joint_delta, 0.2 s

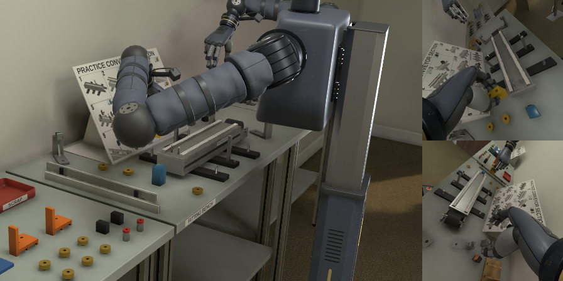R joints 63 95 -62 101 127 -77 -71, 389 -430 223, -1 1 -100, 27 96 0, 64, tips 15 7 125, 24 86 126, 6 86 126, -10 40 66, -21 40 59. L joints 59 40 -63 116 85 -71 -24, 415 47 149, 0 0 -100, 2 100 0, 15, tips 15 -31 124, 24 -61 125, 6 -60 126, -10 -43 56, -22 -42 51. Torso joints 751. Base. Camera -216 1542 684, 28 -90 -33, -94 -32 7

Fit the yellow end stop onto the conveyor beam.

R500500500500500500500499t500500500m500500500r500500500l500500500 L494482485552495490507485t502483494i499508497m499509496r500500500l500500500 B500500500
